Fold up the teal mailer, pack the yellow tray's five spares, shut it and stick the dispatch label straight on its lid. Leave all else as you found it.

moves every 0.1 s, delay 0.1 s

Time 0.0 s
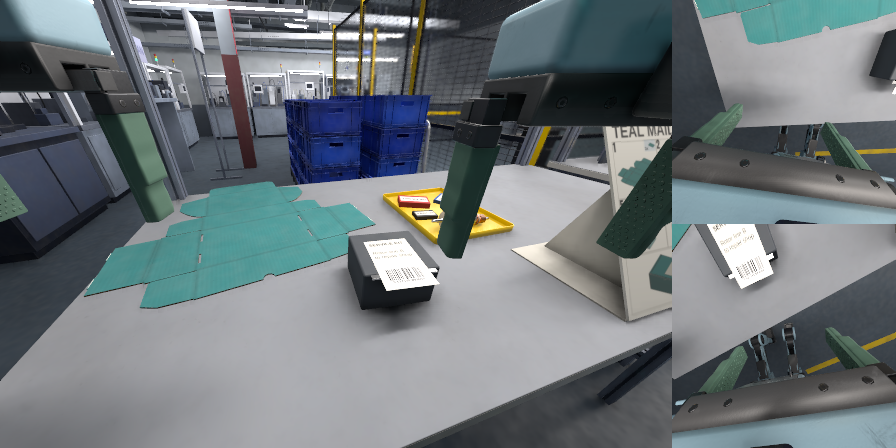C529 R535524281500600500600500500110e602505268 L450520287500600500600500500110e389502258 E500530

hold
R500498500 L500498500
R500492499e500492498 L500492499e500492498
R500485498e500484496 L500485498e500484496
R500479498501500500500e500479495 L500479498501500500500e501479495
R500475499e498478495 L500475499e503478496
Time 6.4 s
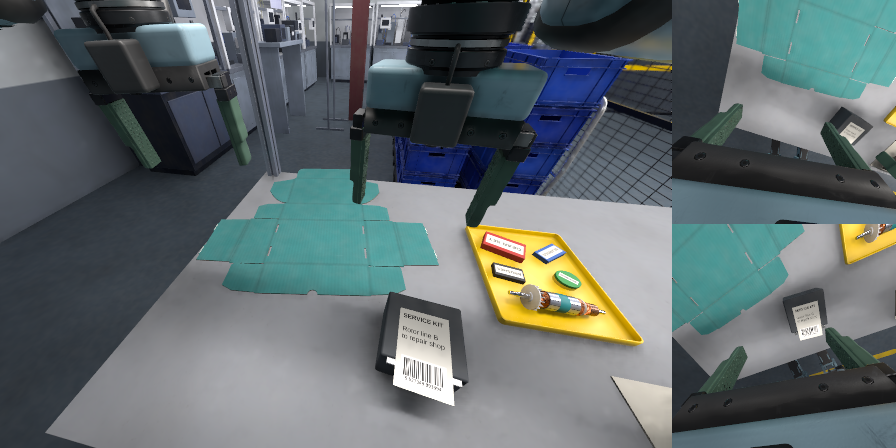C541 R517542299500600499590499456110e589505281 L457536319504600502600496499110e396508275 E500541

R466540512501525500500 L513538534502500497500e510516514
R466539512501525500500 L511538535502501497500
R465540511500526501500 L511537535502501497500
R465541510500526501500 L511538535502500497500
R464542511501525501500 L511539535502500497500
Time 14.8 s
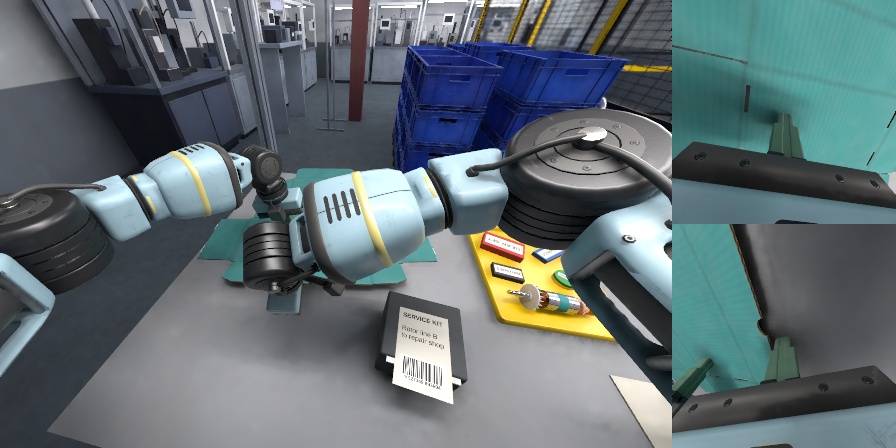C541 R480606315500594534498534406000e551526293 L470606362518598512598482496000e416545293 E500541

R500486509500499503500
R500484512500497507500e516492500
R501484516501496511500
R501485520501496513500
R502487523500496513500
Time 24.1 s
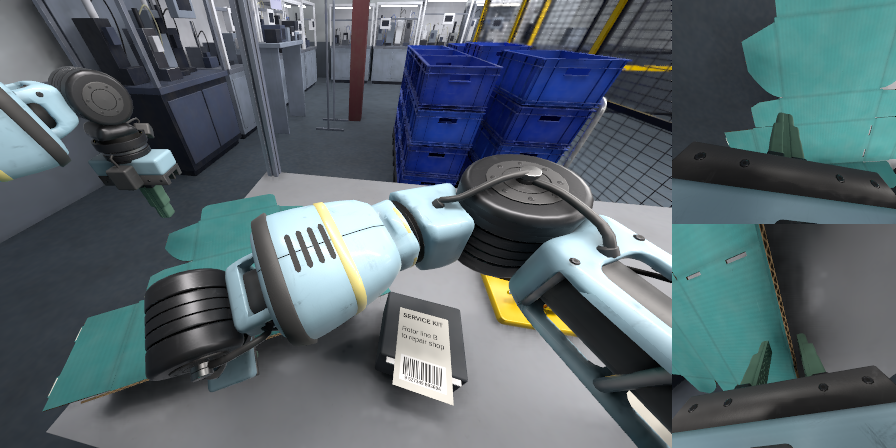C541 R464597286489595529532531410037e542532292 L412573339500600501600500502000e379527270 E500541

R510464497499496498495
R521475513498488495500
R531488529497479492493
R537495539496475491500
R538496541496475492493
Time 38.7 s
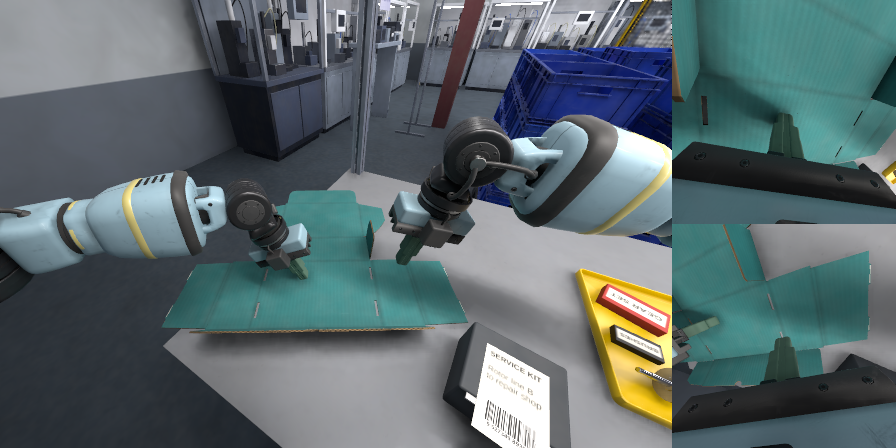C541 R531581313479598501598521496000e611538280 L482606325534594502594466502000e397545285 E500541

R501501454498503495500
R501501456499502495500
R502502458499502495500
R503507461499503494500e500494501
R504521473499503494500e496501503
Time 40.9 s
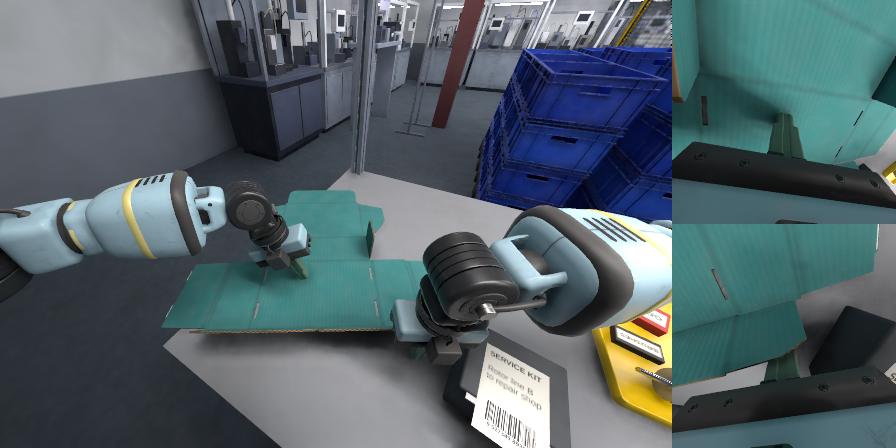C541 R534604288501600500600500501000e611543280 L482606325534594502594466503000e397545285 E500541

R503491535
R500496531
R493501529
R485503528
R476503523
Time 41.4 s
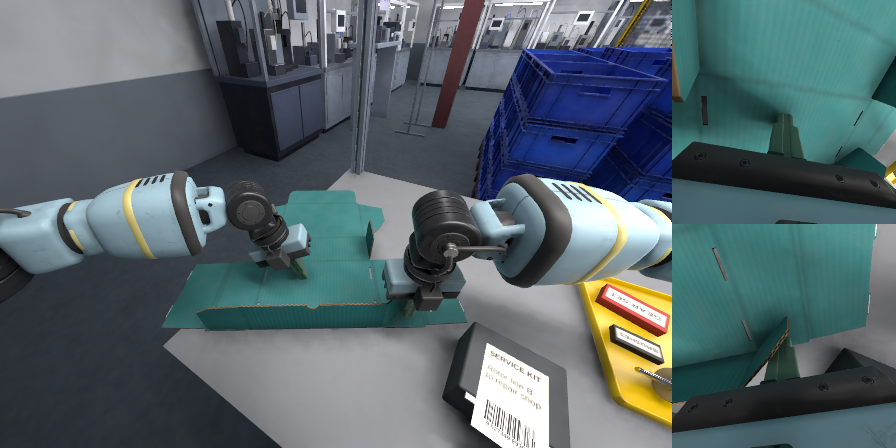C541 R533602303501600500600499502000e608542282 L482606325534594502594466503000e397545285 E500541

R469502518
R468502510
R470503504
R471504497e474499510
R472504490e478499508
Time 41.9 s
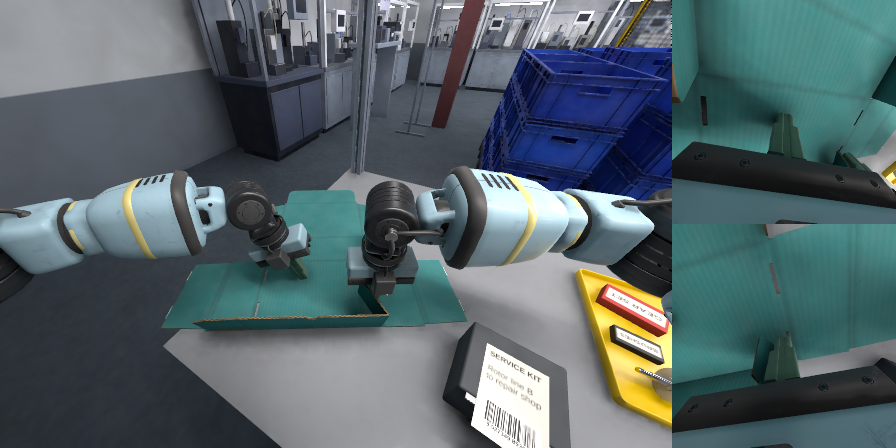C541 R517603308501600500600499502000e593543290 L482606325534594502594466503000e397545285 E500541

R477504484e481500506
R482504481
R490503485
R496502492
hold
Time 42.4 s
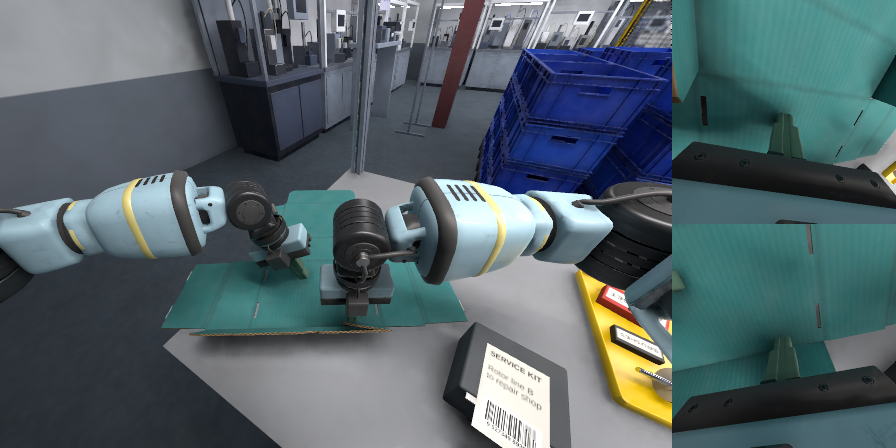C541 R508604300501600500600499502000e584543293 L482606325534594502594466503000e397545285 E500541

R499501502
R496499515
R492498532499500501500 L500510499
R480501550499500504500 L500501499
R472506557500500507500 L498490498
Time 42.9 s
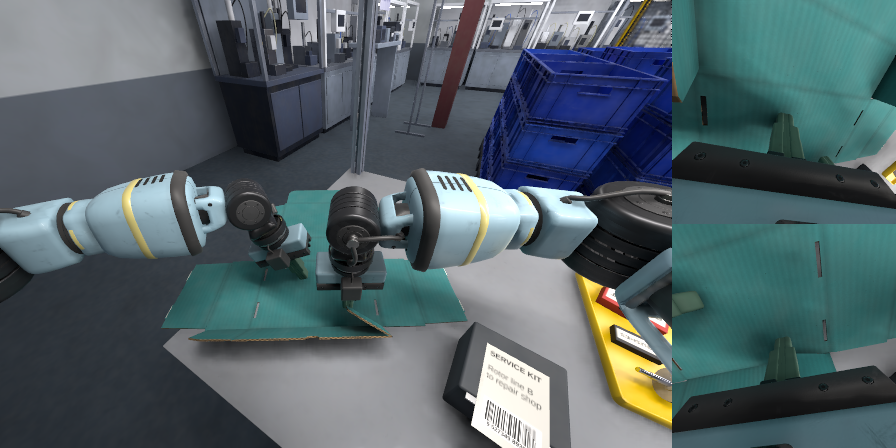C541 R505603309499600499600501502000e581543293 L482606325534594502594466503000e397545285 E500541

R479511538 L490474490500501502500
R491514513501500502500 L484461481500501504500e484475490
R498513500 L479458478500500506500e483471488
R500513499 L476462477500500506500
L472471473499500507500
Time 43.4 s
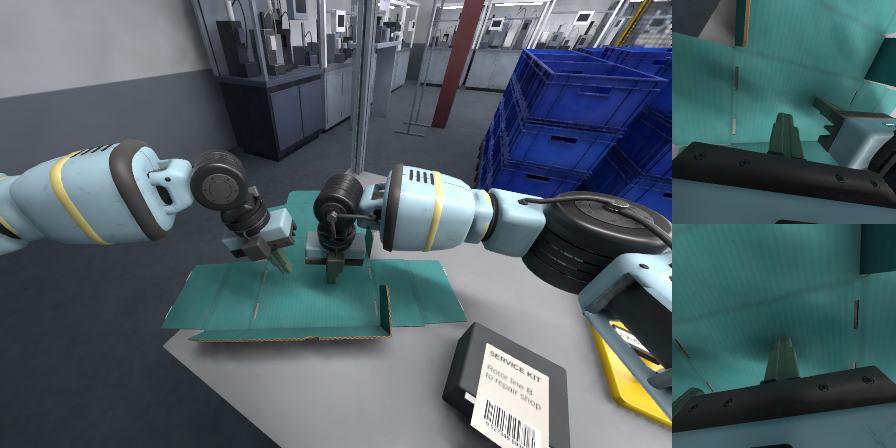C541 R497607323493600500600507502000e573547295 L474590318528596502596472502000e391536282 E500541

L471479468499500507500
L472489462499500507500
L473497457499500506500e476494477
L473501455499500506500e477495476
L473503455499500506500e477498475
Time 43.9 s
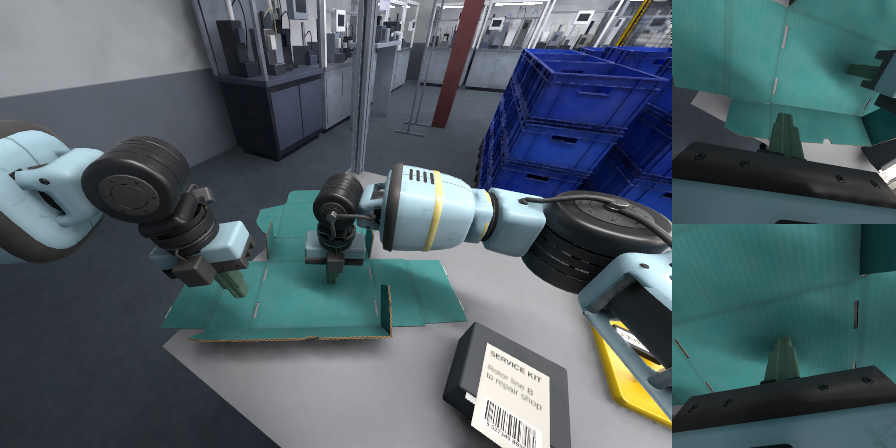C541 R497607322493600500600507502000e573547295 L459582297517599502599483503000e379530271 E500541

L473505456499501506500e480498475
L475508460497501507500e483503480
L481519474495500507500e491507491
L487533488494500506500
L494539500496500505500
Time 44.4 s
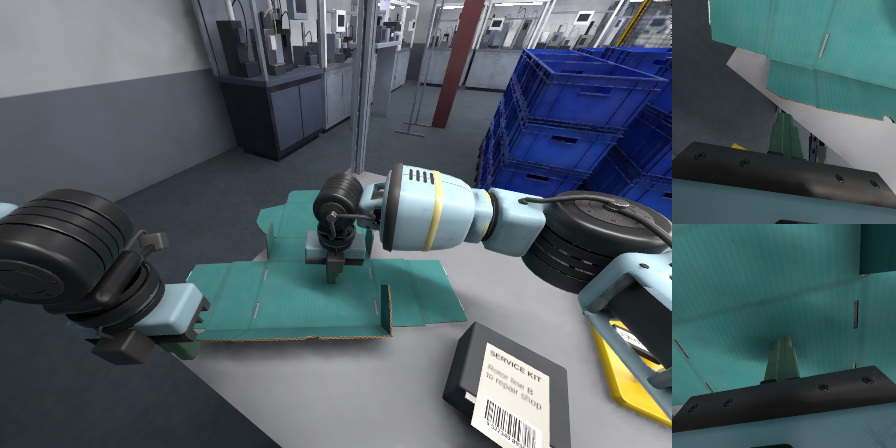C541 R497607323493600500600507502000e573547295 L447591278504600496600496502000e370533261 E500541

L498537505499500505500
L500523504501500503500
L500508502
hold
hold
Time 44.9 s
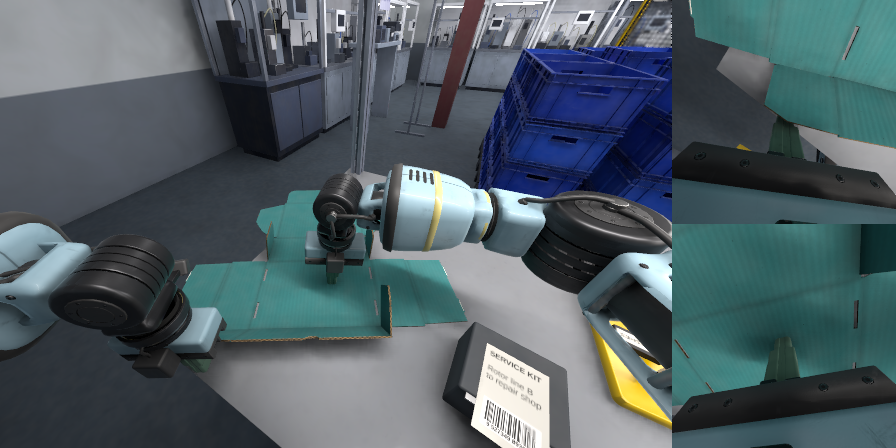C541 R497607323494600500600506502000e573547295 L447601278500600496600500502000e372537264 E500541

hold
hold
L499501503
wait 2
L500500501
hold
L500502503
L499508510502500500500
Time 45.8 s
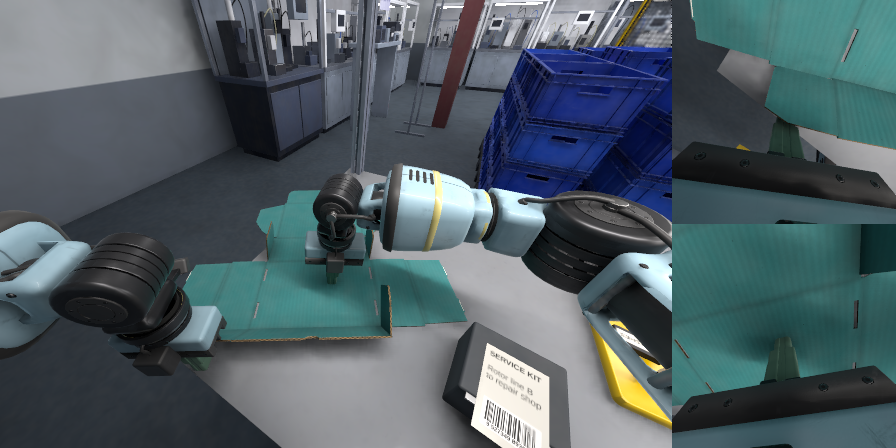C541 R497607323493600500600506502000e573547295 L446601279500600496600500502000e372537264 E500541

L497512519504500500500
L496504528503500500500e501498502
L496493534
L497492534
L499497531
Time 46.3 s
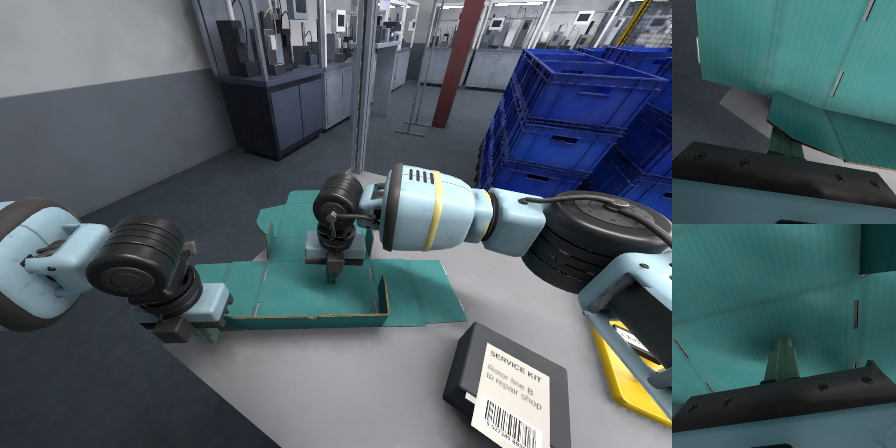C541 R497607322493600500600507502000e573547295 L445601292500600500600500502000e373537265 E500541

L506501529
L513501529
L523501525e523495522
L530501518
L532502511
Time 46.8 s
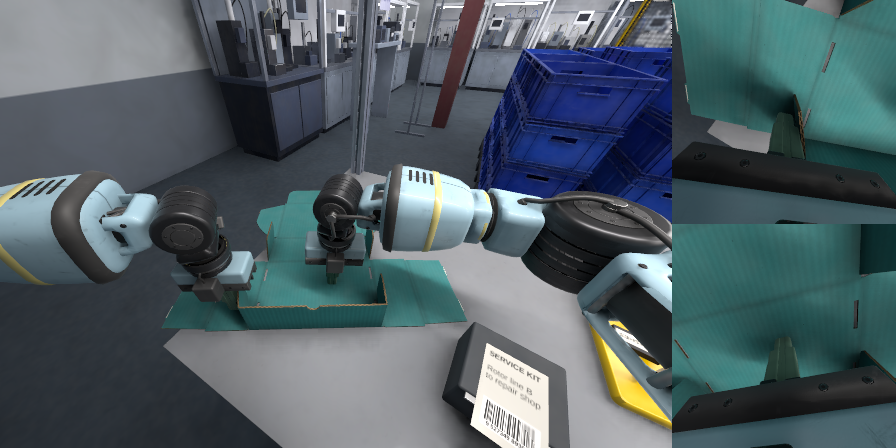C541 R497608323494600500600506502000e573547295 L452602306500600500600500502000e381537274 E500541

L530505503
L528506496
L526507490
L523506484
L518504481
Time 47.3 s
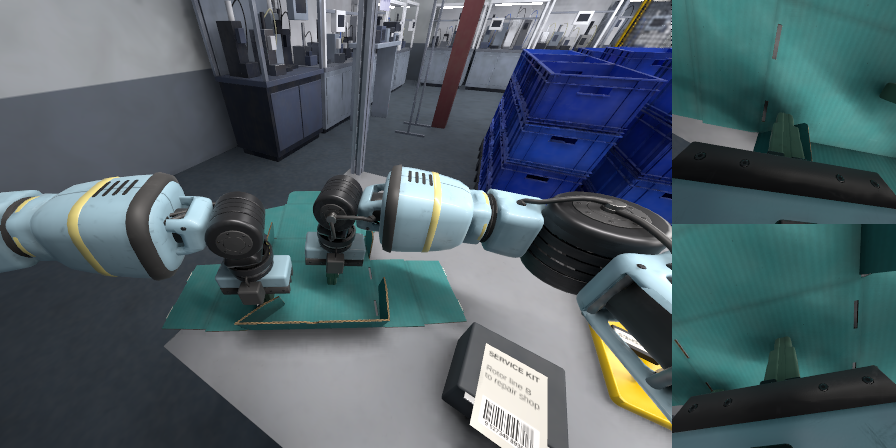C541 R497608323494600500600506502000e573547295 L469605303500600500600500502000e395538284 E500541

L510503486e505497503
L503502493
L500501497
hold
hold
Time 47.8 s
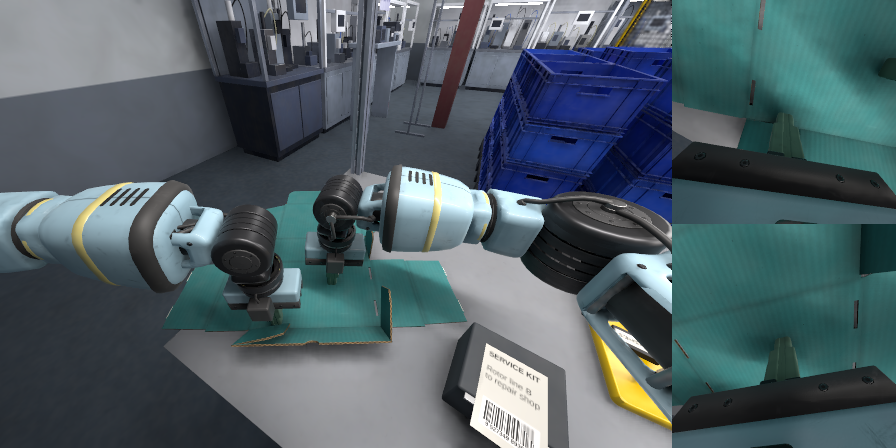C541 R497608323494600500600506502000e573547295 L472605299500600501600500503000e397537285 E500541

hold
hold
L499499512
L498496525
L493492533
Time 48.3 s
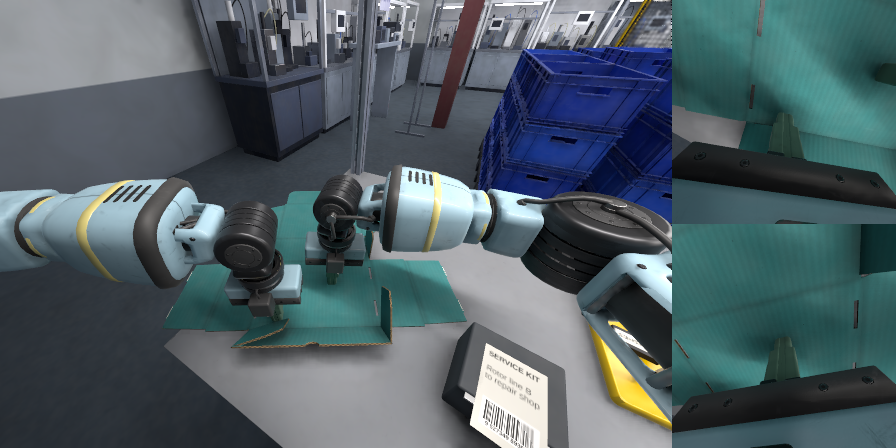C541 R497608323494600500600506502000e573547295 L471604304500600501600500502000e397537285 E500541

L486490534
L475486533
L465484530
L457486520e474493483
L452489508e470493478
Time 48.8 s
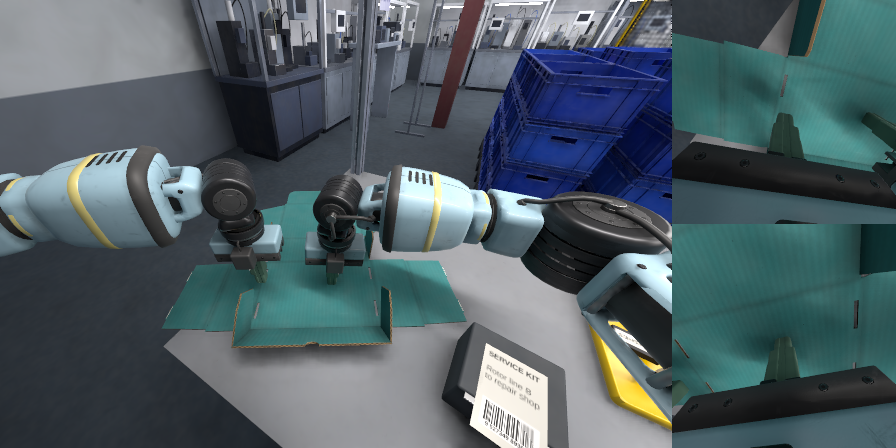C541 R497607323493600500600507502000e573547295 L459597318500600500600500502000e393536282 E500541

L450492501e467497474
L451494501e469500473
L451499499e471503473
L451500500e473504472
L454506501e478505475
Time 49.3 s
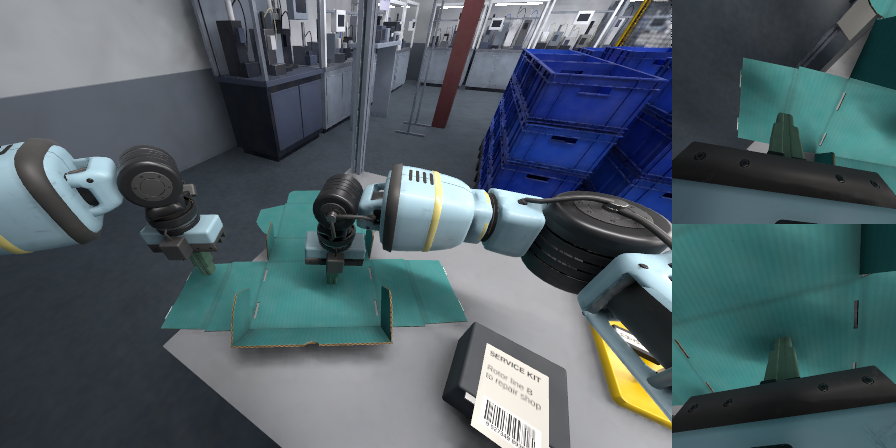C541 R497607323493600500600507502000e573547295 L432593319500600501600500502000e376534269 E500541

L459511502e483506479
L461515501e485507480
L463516500
L477511500
hold
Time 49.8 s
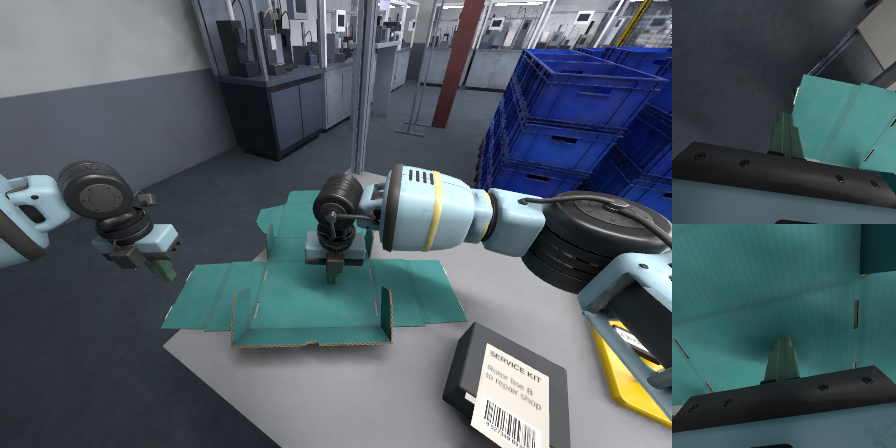C541 R497607323494600500600506502000e573547295 L411599318500600500600500502000e366538257 E500541

L500501502
hold
L500503502
L501515501
L501527501
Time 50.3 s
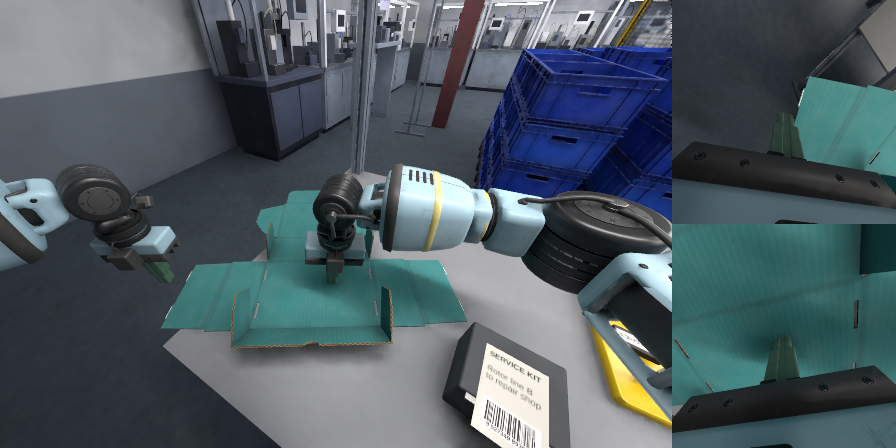C541 R497607323493600500600507502000e573547295 L410600319500600501600500502000e366538256 E500541

L501527500
L502520501
L508510501
L512503501
L509500501
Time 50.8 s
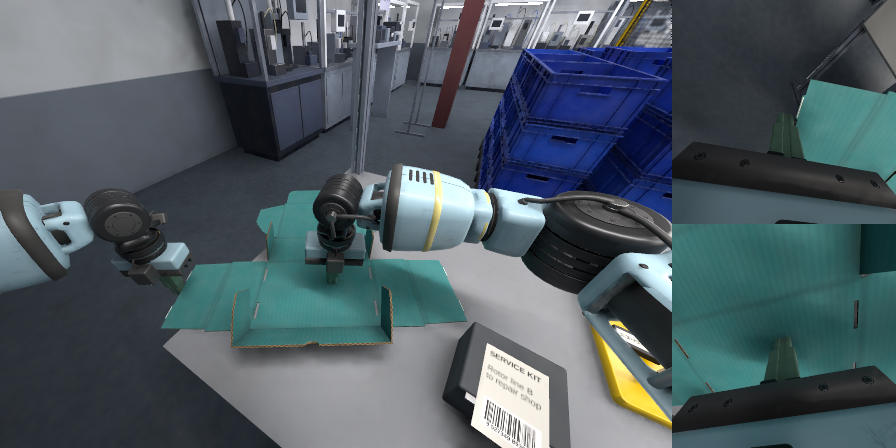C541 R497607323493600500600506502000e573547295 L414610318500600500600500502000e367542258 E500541

L504500501
L504496501
L504492501500500499500
L506489501500500497500e498493497
L507488501500500495500
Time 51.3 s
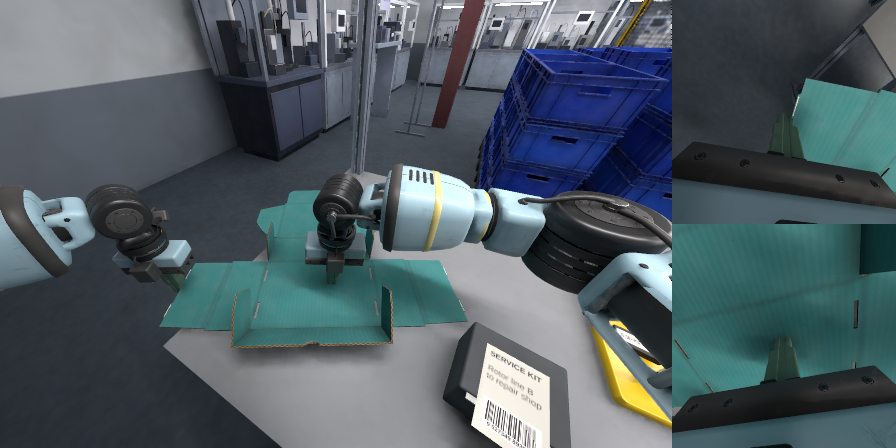C541 R498607323494600500600506502000e573547295 L414608318500600500600500503000e367542258 E500541

L509486501500501493500
L511485501500501490500
L514484501501500487500
L516484501501500484500
L518486501500500483500
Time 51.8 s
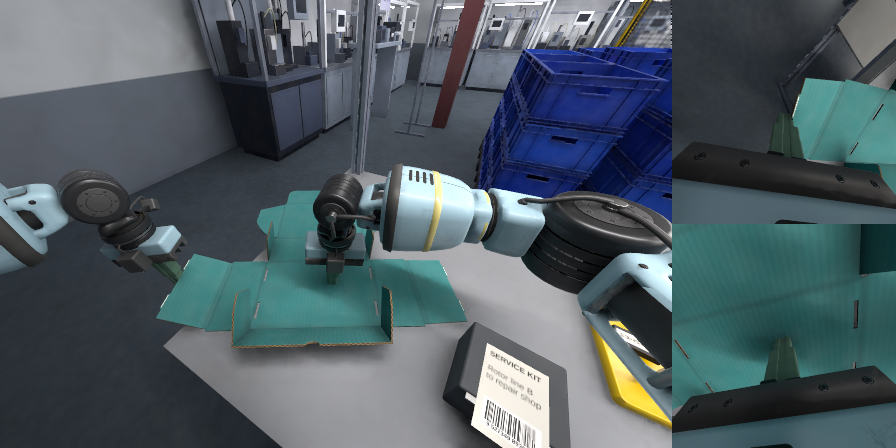C541 R498607323494600500600506502000e573547295 L418600319516599502599484503000e366540255 E500541

L519488501500500483500
L521490501500500483500
L519491501500500484500
L516489501500500489500
L513485502500500494500
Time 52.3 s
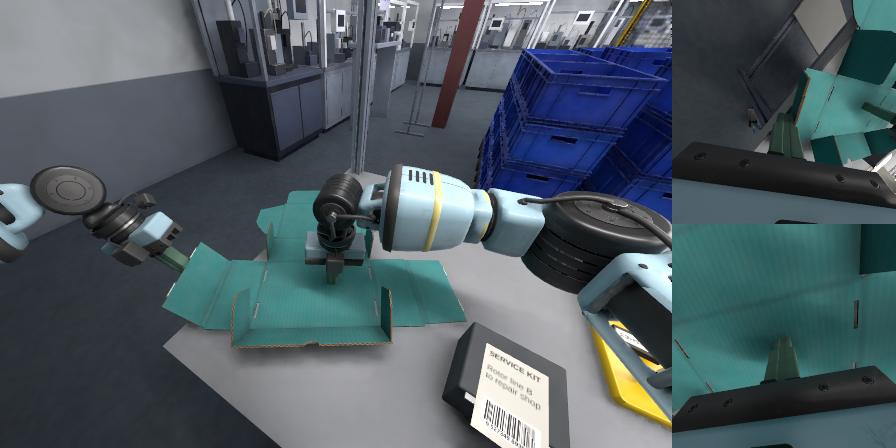C541 R497607323493600500600507502000e573547295 L427593318544590502590456503000e363542252 E500541

L518480502e504491507
L525476502
L533476503
L535480504
L524488503
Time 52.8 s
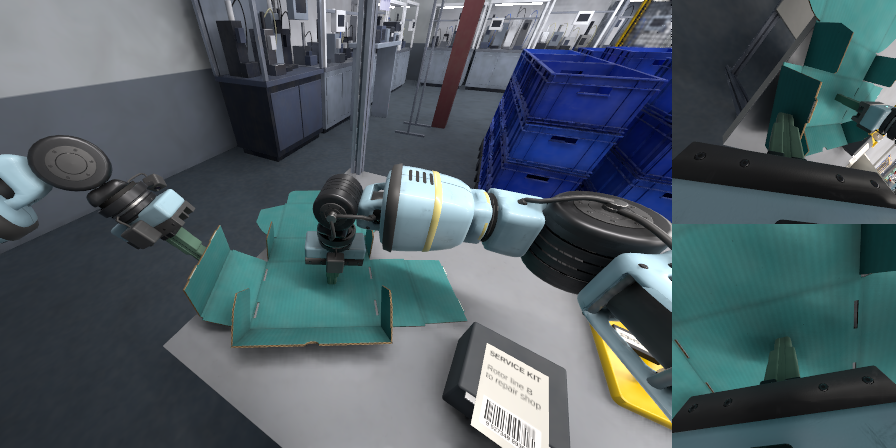C541 R497607323494600500600506502000e573547295 L440581319547588501588453503000e366538256 E500541

hold
L501501502
L500501502
hold
hold
L489491512497501506500
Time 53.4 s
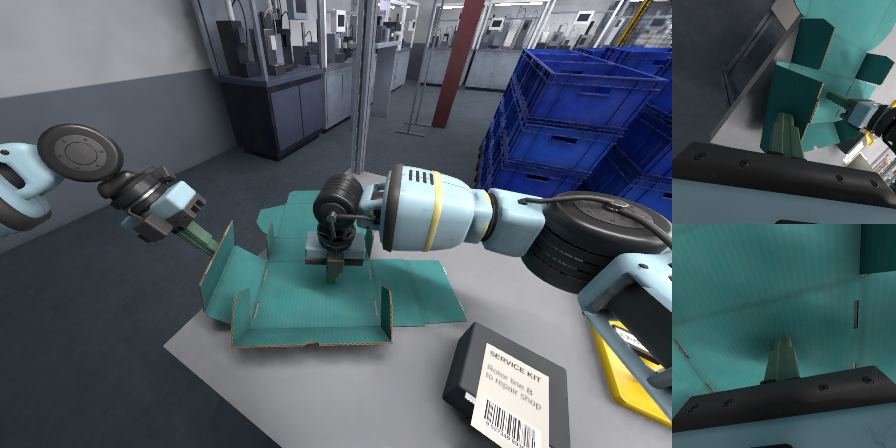C541 R497607323493600500600507502000e573547295 L444579319547588501588453503000e369537260 E500541

L482482523495502513514
L495488531494502515500e533480535
L512502535493501515525e543485541
L522510536494501514500e551490543
L525513535495501512511e553493538
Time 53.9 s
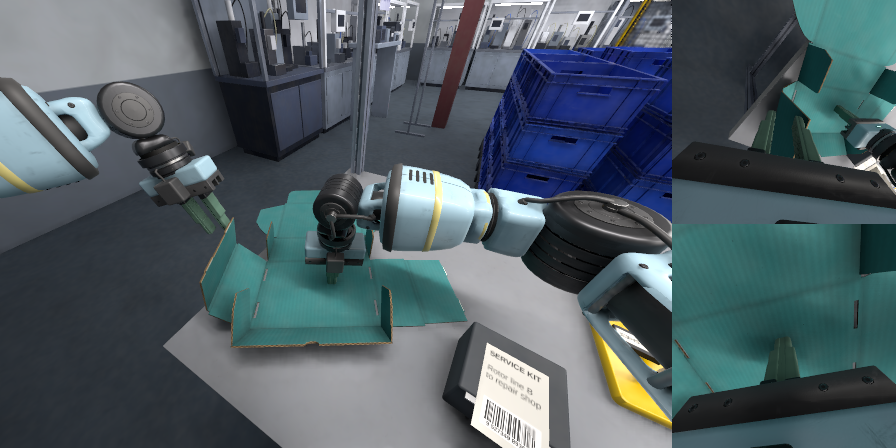C541 R497607323493600500600506502000e573547295 L445576334524597490597476504025e387529277 E500541

L525515533495501512500
L525517532495501512510
L524516529496501511500
L521513526497501509500
L516510520497501508500
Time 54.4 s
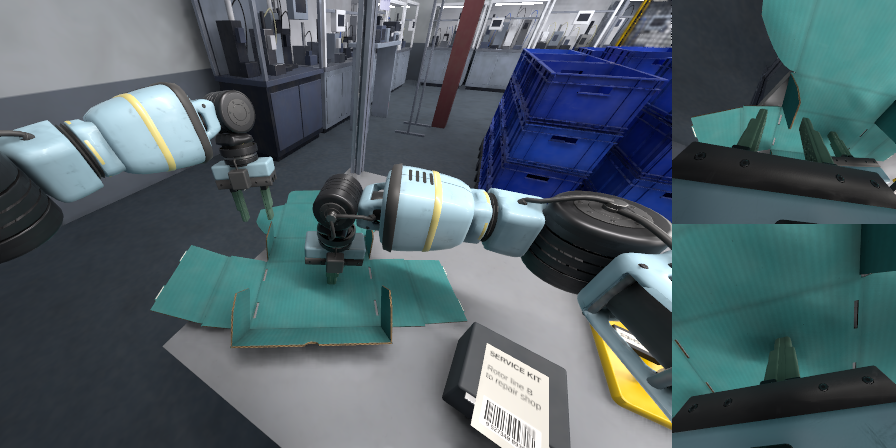C541 R497607322493600500600507502000e573547295 L457582349506598482600495503046e412530291 E500541

L509506511
hold
hold
hold
L501516499
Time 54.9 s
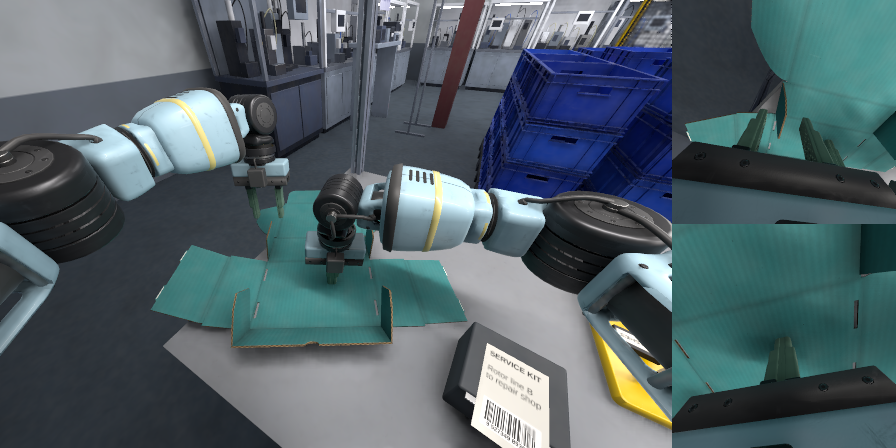C541 R497607323494600500600506502000e573547295 L460584352500598480600500502046e427532294 E500541

L501531497500500500496
L499536496
L497532495
L496522496500500500496e490506498
L496511498
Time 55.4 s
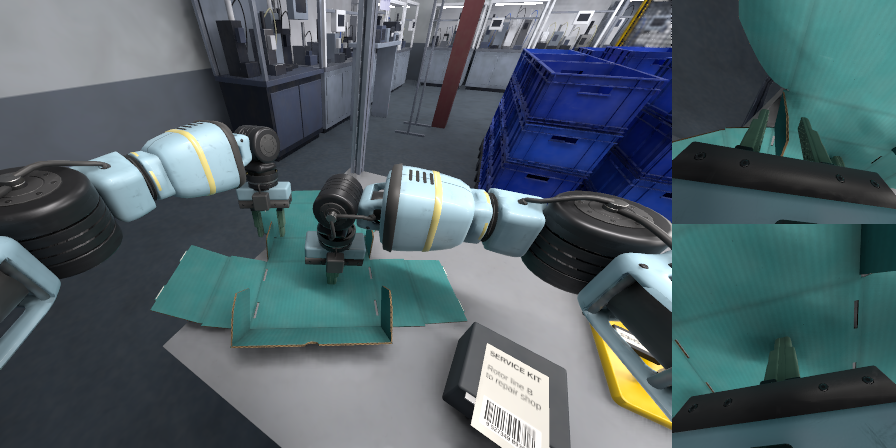C541 R497607322493600500600507502000e573547295 L459599350500598480600500502038e422539294 E500541

L497504500500499500496
hold
L500501501500500500496
hold
L500501501500500500496
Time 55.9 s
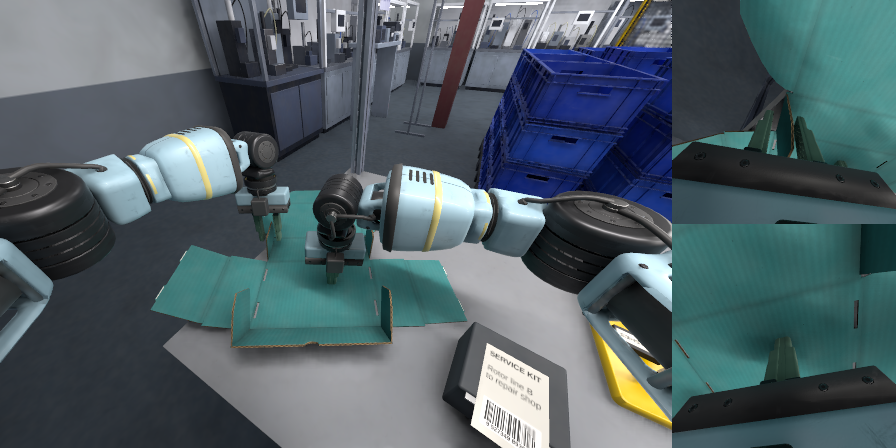C541 R497607323493600500600507502000e573547295 L459600349500598480600500503030e420539294 E500541

hold
L500501501500500500496
hold
L500501502500500500496
hold
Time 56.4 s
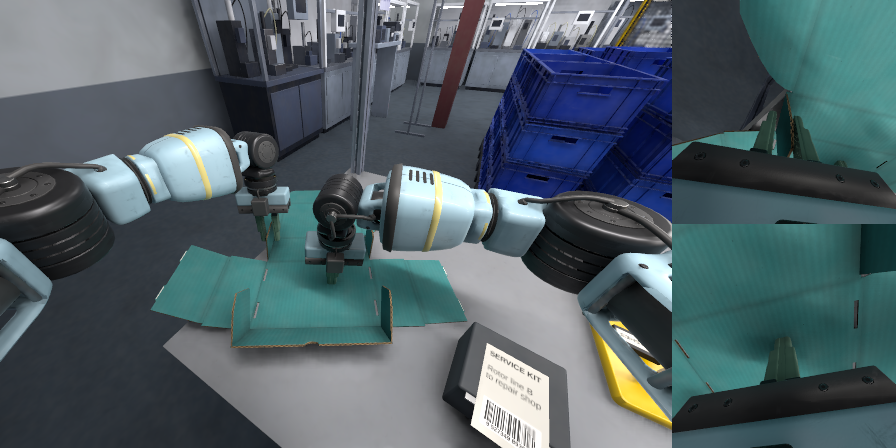C541 R497607323493600500600507502000e573547295 L459600349500598480600500503018e420539294 E500541

L500501501499500500496
hold
L499501501500500500496
L499501501
L499501501500500500497
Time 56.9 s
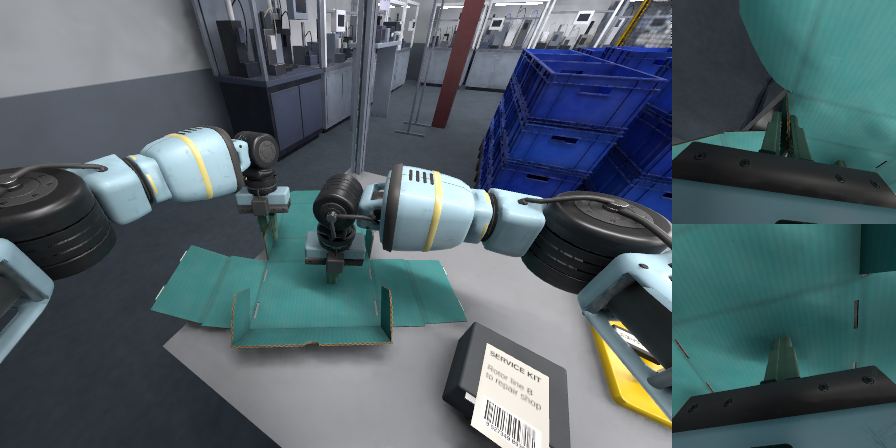C541 R497607323493600500600507502000e573547295 L458600349500598480600500503010e420539294 E500541

L500501501
L501501501500501499497
hold
L503501501500500499500
L502500501
L501498498501500499500
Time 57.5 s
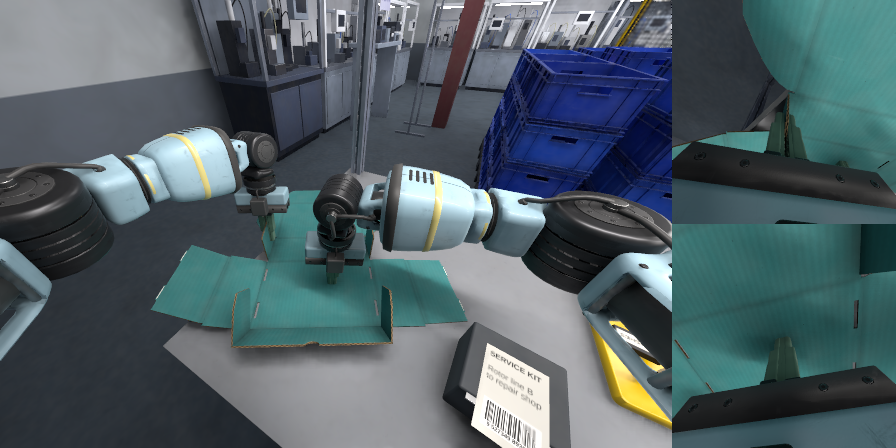C541 R497607323494600500600506502000e573547295 L458600349500598480600501503003e420539294 E500541

L500494493503500499506
L500490487504500499500
L500489483504500500500
L502490480505500500500
R501514500 L503491477506501499500
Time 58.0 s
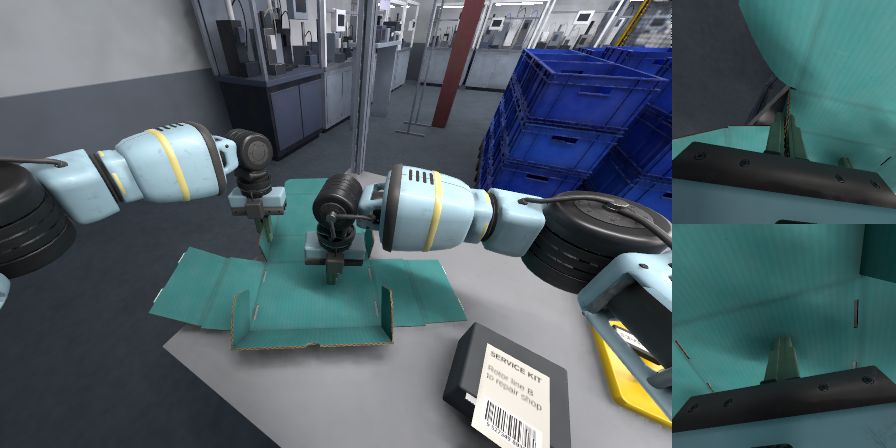C541 R497607322493600500600507502000e573547294 L457597344499599490600501504003e408534290 E500541

L504495475506501499500e475489489
L504499474505501499500e480489489
L504504473504502499506e480495489
L503509473505502499500
L503513475505501499500
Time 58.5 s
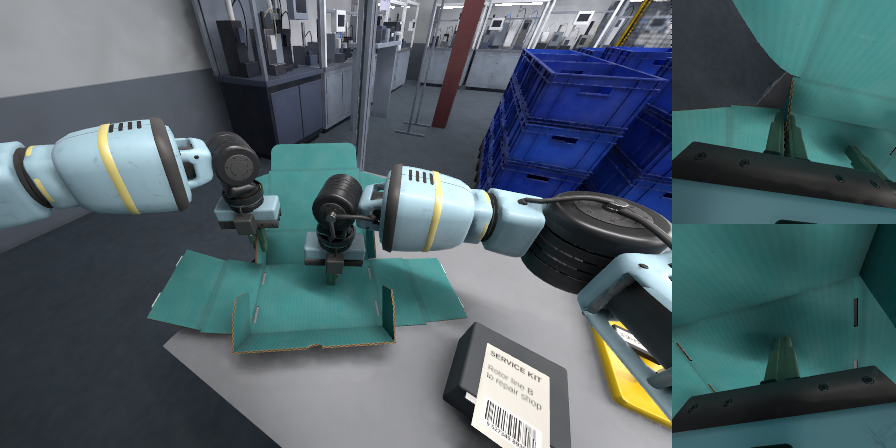C541 R497607322493600500600507502000e573547295 L457594334499600504600501504004e398529285 E500541

L503517477504501499500
L502519480504501500500
L502520483502501500500
L501519486499501499500
L501517489
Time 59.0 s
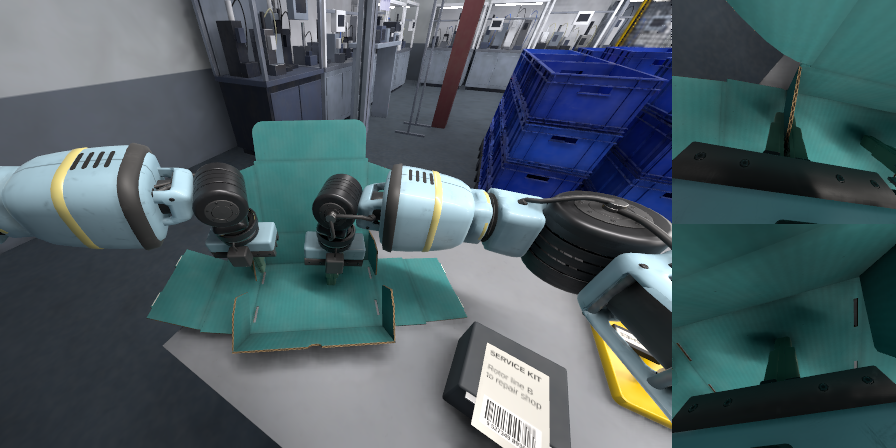C541 R497607322493600500600507502000e573547295 L458599324499599516600500504004e391530281 E500541

L501512493
hold
hold
hold
L501506497
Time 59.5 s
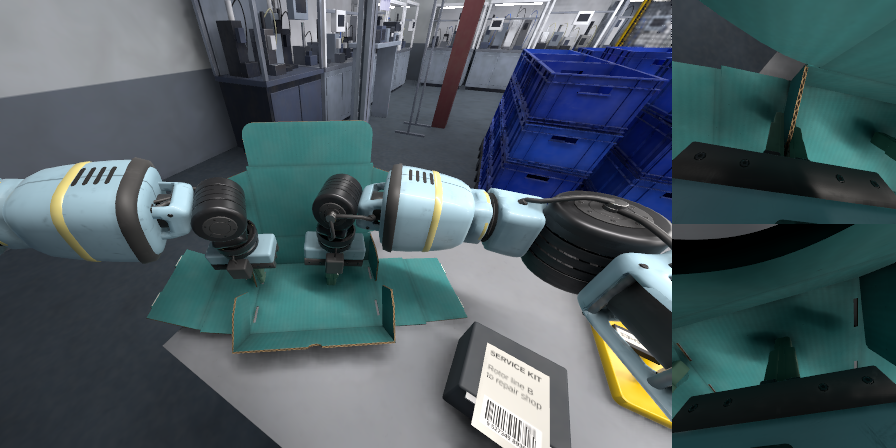C541 R497607322493600500600507502000e573547295 L458603321499599516600500504003e390532280 E500541

L501509496
L501511495
L501511495e501500501
L501510496e502500501
hold
